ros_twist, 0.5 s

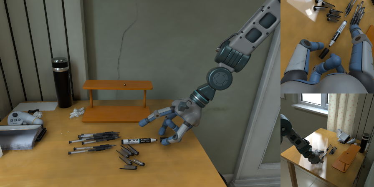R 597 184 25, 43 41 -80, 70 -72 0, 34, tips 0 -27 157, 93 0 158, 0 26 157, 24 0 99. Camera 316 686 422, 57 -72 -39, -78 -63 3

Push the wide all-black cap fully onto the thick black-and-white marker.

twist: {linear: {x: -0.029, y: -0.022, z: -0.006}, angular: {x: -0.02, y: 0.03, z: -0.10}}
gripper: {position: 0.034}
thumb: {thumb_x: 0.000, thumb_y: 0.000, thumb_z: 0.000}
index: {index_x: 0.000, index_y: 0.000, index_z: 0.000}
middle: {middle_x: 0.000, middle_y: 0.000, middle_z: 0.000}
ring: {ring_x: 0.000, ring_y: 0.000, ring_z: 0.000}
